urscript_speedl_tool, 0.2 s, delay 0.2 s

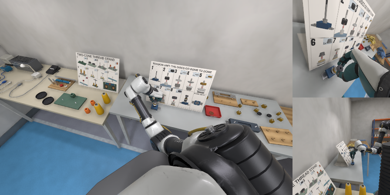R 61 594 473, 0 100 0, 94 0 35, 17, tips 14 30 124, 24 62 125, 6 64 125, -10 43 56, -22 42 51. Base. Head -32 50. Camera 688, 0 77 64, 100 0 0

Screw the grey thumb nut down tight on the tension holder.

speedl(in_tool([0.000, 0.000, 0.000, 0.00, 0.00, 0.00]), a=5)
rq_move(189)
set_thumb([0.004, -0.024, 0.001])
set_index([0.004, 0.024, 0.001])
set_middle([-0.003, 0.023, 0.001])
set_ring([0.000, 0.000, 0.000])
set_little([0.000, 0.000, 0.000])
set_base([0.000, 0.000, 0.00])
set_head([0.00, 0.00])
